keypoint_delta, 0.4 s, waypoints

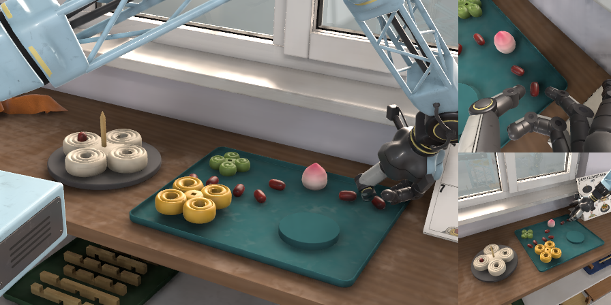R 310 668 1276, -20 82 54, 94 0 34, 38, tips 0 -30 175, 30 124 157, 0 31 178, -30 -25 119. Camera 716, 1 42 91, 100 -2 0

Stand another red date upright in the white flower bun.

R500518500504500501495500498t500500500i500500500m500501501r500500500
